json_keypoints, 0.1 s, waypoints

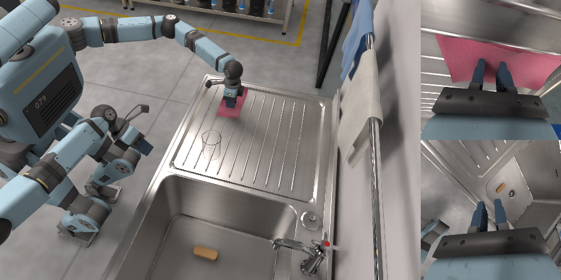R 556 -119 1035, 61 11 -79, 74 -45 50, 17. L 743 316 910, 0 0 -100, 0 100 0, 25. Camera 944 -663 1831, -19 62 -76, 96 29 0
{"right": {"points": [483.8, -132.6, 1129.7, 542.8, -111.0, 1025.8, 570.1, -127.7, 1044.4]}, "left": {"points": [742.9, 315.6, 1029.8, 743.2, 338.2, 909.8, 743.4, 293.4, 909.8]}}

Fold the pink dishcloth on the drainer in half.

{"right": {"points": [484.2, -132.3, 1129.6, 543.2, -110.6, 1025.6, 570.5, -127.3, 1044.3]}, "left": {"points": [742.5, 343.6, 1027.8, 743.1, 366.3, 907.9, 743.2, 321.6, 907.8]}}
